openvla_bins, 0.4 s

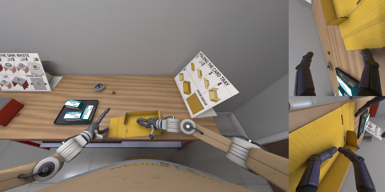R -33 177 657, -77 11 63, -52 -67 -53, 0, tips 0 -7 145, 0 10 146. L -228 148 614, 30 -29 91, -19 91 36, 126, tips 0 74 146, 0 -74 147. Base. Head 0 52. Camera 649, 0 -62 -78

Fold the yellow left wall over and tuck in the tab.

127 128 128 128 128 128 25 128 124 128 128 128 128 136 124 125 128 128 128 255 128 128 128 128 128 128 128 128 128 128 128
